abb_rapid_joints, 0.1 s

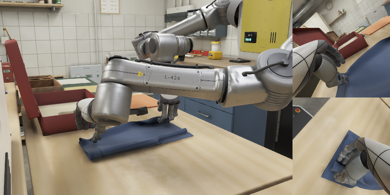R joints 58 36 -70 122 65 -88 1, 478 -58 42, 4 -50 -87, -3 86 -50, 34, tips 14 26 134, 25 76 135, 7 76 135, -11 77 131. L joints 53 25 -35 60 107 -60 -66, 742 27 44, 4 -49 -87, -15 86 -49, 34, tips 14 -25 134, 25 -76 135, 6 -76 135, -12 -76 131. Torso joints 712. Base. Camera 867 747 311, -36 -90 -23, -93 37 -1
T_ROB_R: MoveAbsJ [58.3,36.3,-70.4,122.3,65.1,-87.6,0.8], vmax, fine, tool0;
T_ROB_R: g_MoveTo 34.1;
T_ROB_R: Set_thumb [14.5,25.5,134.0];
T_ROB_R: Set_index [24.8,75.9,135.3];
T_ROB_R: Set_middle [6.7,75.7,135.2];
T_ROB_R: Set_ring [-11.2,76.6,131.2];
T_ROB_L: MoveAbsJ [52.6,25.1,-35.0,60.5,107.1,-59.5,-66.1], vmax, fine, tool0;
T_ROB_L: g_MoveTo 34.2;
T_ROB_L: Set_thumb [14.4,-25.4,134.1];
T_ROB_L: Set_index [25.0,-75.6,135.1];
T_ROB_L: Set_middle [6.3,-75.8,135.5];
T_ROB_L: Set_ring [-11.7,-76.2,131.3];
Set_torso [712.0];
Set_base [0.0,0.0,0.0];

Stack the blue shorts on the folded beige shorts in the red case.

T_ROB_R: MoveAbsJ [57.9,38.3,-69.9,122.9,65.8,-87.2,-0.9], vmax, fine, tool0;
T_ROB_R: Set_thumb [14.2,24.9,134.5];
T_ROB_R: Set_index [24.3,76.3,135.5];
T_ROB_R: Set_ring [-11.2,76.7,131.2];
T_ROB_L: MoveAbsJ [52.8,24.2,-35.3,60.6,106.4,-58.7,-65.4], vmax, fine, tool0;
T_ROB_L: Set_thumb [14.1,-25.4,134.0];
T_ROB_L: Set_index [25.0,-75.5,135.2];
T_ROB_L: Set_middle [6.3,-75.9,135.8];
T_ROB_L: Set_ring [-11.7,-76.3,131.3];
